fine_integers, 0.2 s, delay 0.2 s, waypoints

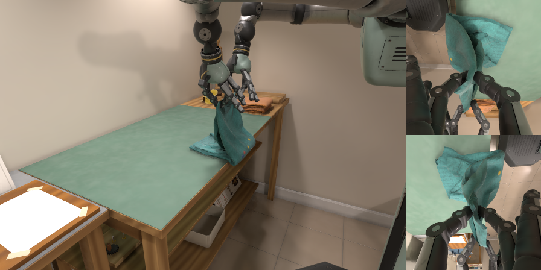R 505 -63 1010, 1 34 -94, -100 0 -1, 0, tips 0 -9 146, 23 84 143, 0 9 149, -23 78 145. L 505 62 1010, 1 -34 -94, 100 0 1, 0, tips 0 8 146, 23 -88 141, 0 -10 149, -23 -77 145. Base. Camera 157 782 1207, 46 -81 -36, -87 -49 -1
50483,-6320,100999,-20284,20216,3436,20,0,-894,14599,2303,8396,14314,0,896,14915,-2303,7755,14530,50460,6206,100961,20308,20230,-3463,15,0,815,14578,2303,-8830,14053,0,-970,14898,-2303,-7676,14548,0,0,0

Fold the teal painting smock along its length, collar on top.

50372,-6127,99497,-20316,20287,3544,0,0,896,13706,2303,8855,13997,0,-1945,13376,-2303,7716,14526,50390,6373,99506,20269,20337,-3581,0,0,-929,13726,2303,-8785,14027,0,1851,13372,-2303,-7624,14565,14,5,0
